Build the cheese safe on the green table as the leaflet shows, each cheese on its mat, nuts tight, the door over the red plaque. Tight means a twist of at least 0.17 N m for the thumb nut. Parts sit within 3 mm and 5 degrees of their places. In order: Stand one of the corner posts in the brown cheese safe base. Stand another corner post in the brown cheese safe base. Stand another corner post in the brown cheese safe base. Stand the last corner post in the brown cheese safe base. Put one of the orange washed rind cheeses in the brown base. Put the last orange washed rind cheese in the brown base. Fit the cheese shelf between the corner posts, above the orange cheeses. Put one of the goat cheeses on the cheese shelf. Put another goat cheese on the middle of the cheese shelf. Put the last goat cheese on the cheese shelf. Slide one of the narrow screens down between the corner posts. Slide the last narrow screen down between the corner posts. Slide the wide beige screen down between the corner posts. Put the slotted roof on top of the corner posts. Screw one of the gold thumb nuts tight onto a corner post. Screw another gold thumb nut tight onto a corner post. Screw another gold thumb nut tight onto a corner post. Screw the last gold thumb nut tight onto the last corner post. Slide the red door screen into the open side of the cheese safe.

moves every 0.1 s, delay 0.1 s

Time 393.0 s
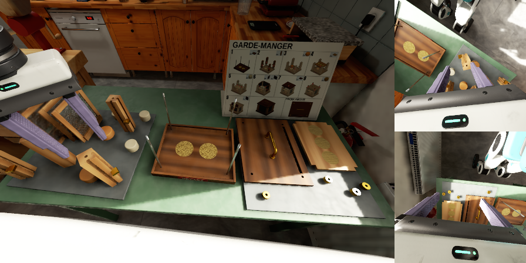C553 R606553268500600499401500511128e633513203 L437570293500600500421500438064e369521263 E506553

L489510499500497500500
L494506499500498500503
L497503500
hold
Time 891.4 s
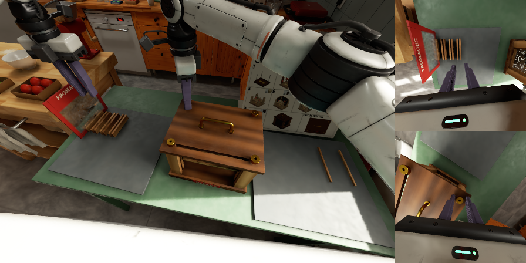C553 R493587347500600500465500593034e548529297 L411580352501600500599499489027e382515281 E506553

R500500500500446500500e500497500
R500499500500446500500e500498500
R500499500500445500500e501499500
R500500500499445500500e498500500
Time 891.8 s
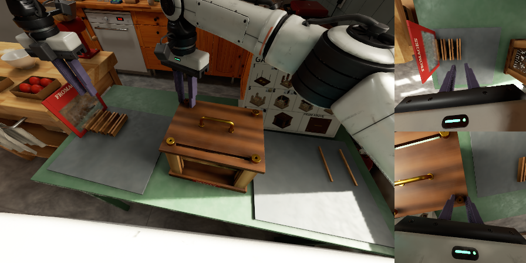C553 R493585347500600500407500537034e549527297 L411579352501600500599499489027e382515281 E506553

R500501500499446500500e499501500
R500501500500446500500e500501500
R500500499500445500500e501500500
R500500499500445500500
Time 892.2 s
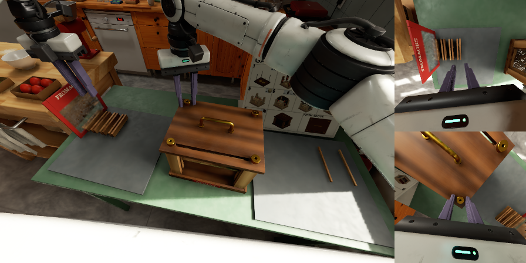C553 R493586347500600499410500456034e549528297 L411579352501600500599499489027e382515281 E506553

R500500500500446500500
R500501500500446500500
R500500500500446500500
R500500500500446500500e499497500
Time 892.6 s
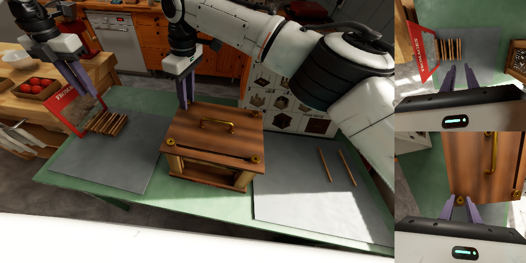C553 R492587346501600499471500404034e549529297 L411580352501600500599499489027e382515281 E506553

R500500500500445500500e500496499
R500499501501445500500
R500499501500446500500
R500500500500446500500
